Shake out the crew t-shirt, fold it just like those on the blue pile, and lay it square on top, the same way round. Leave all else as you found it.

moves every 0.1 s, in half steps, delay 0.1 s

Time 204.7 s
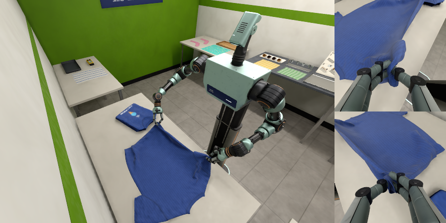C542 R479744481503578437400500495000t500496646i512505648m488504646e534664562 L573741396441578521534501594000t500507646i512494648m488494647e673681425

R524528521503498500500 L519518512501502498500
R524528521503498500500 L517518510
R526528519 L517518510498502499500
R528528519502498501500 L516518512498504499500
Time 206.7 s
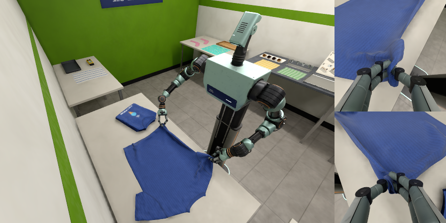C542 R489755489506579439400501492000t500496646i512505648m488504646e542667563 L579749401443579523537500593000t500507646i512494648m488494647e677678430

B455499499
B446499499
B444499499
B450499499
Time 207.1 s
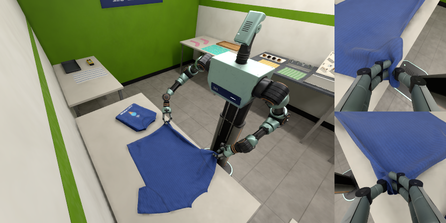C542 R504755500505579438400500492000t500496646i512505648m488504646e558666576 L594749413443579523537500593000t500507646i512494648m488494647e693678442

B461500499
B478500500
hold
hold
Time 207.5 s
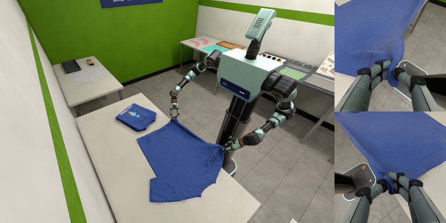C542 R516754510505578438400500492000t500496646i512505648m488504646e567667582 L606748422443579522537500593000t500507646i512494648m488494647e701678448

hold
hold
hold
hold
